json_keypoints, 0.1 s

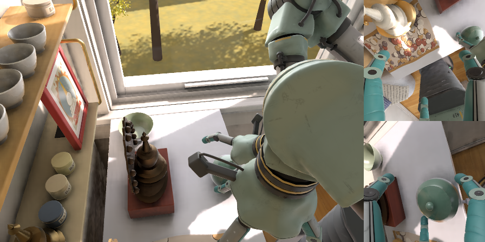R 431 -294 66, 34 -41 -85, -55 65 -53, 131, tips 0 -74 147, 64 37 147, -64 37 147. L 476 -62 251, 0 0 -100, 0 -100 0, 142, tips 0 82 147, 71 -41 147, -71 -41 147. Camera 599 56 623, -10 -67 -73, -99 14 1
{"right": {"points": [390.0, -245.4, 167.7, 472.4, -343.1, 106.2, 389.5, -245.5, 25.9], "thumb": [0.0, -73.7, 147.0], "index": [63.8, 36.7, 146.8], "middle": [-63.6, 36.7, 146.9]}, "left": {"points": [475.9, -61.7, 371.1, 475.7, -142.6, 251.0, 475.7, 19.5, 251.2], "thumb": [0.0, 82.0, 146.6], "index": [71.1, -41.0, 146.5], "middle": [-71.1, -41.0, 146.5]}}

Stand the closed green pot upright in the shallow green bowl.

{"right": {"points": [390.2, -245.2, 168.2, 472.1, -342.4, 106.3, 390.2, -245.9, 26.9], "thumb": [0.0, -74.3, 147.1], "index": [60.8, 35.2, 146.8], "middle": [-61.3, 35.2, 146.8]}, "left": {"points": [475.7, -61.7, 371.1, 475.6, -142.6, 251.0, 475.6, 19.5, 251.2]}}
